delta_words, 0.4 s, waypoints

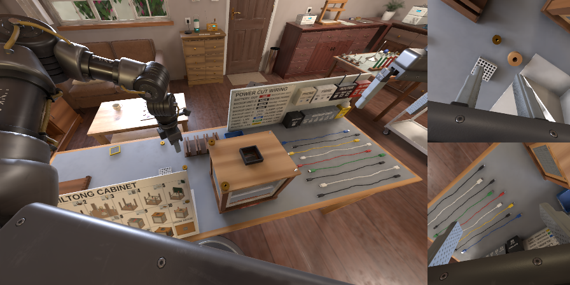R 449 222 309, 0 100 0, -98 0 21, 110. L -163 477 382, 0 100 0, 53 0 -85, 42. Base. Head 12 50. Camera 1454, 0 77 64, 100 0 0

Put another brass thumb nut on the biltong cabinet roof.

R right 0 tipaway 0 L left 84 down 73 away 90 ccw 29 B500500500
